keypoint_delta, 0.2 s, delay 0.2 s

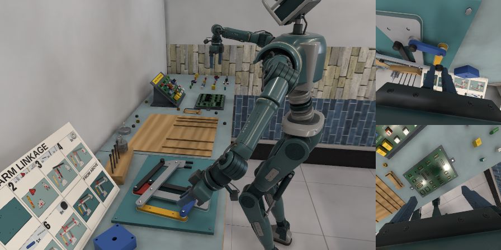R 172 411 1796, 0 100 0, 50 0 86, 110. L -21 568 689, -65 72 22, -32 0 -95, 17. Base. Camera 652, 0 42 91, 100 1 0

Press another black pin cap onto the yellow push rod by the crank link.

R500500500 L500509500503500508498500492 B500500500
